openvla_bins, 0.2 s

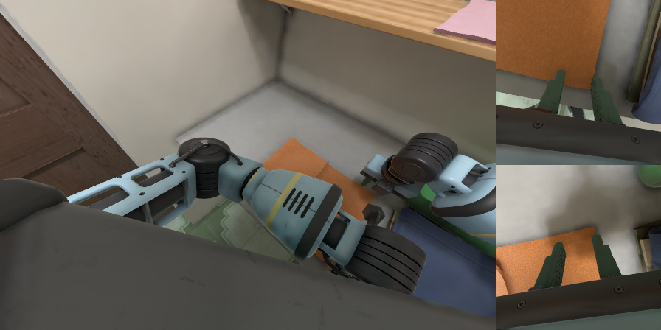R 365 64 516, 20 37 91, 72 57 -40, 36. L 205 209 411, 17 41 90, 72 57 -40, 35. Base. Head 14 55. Camera 1309, 0 -57 -82

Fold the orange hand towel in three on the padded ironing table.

130 132 134 128 128 128 84 129 134 133 128 128 128 80 128 128 128 128 128
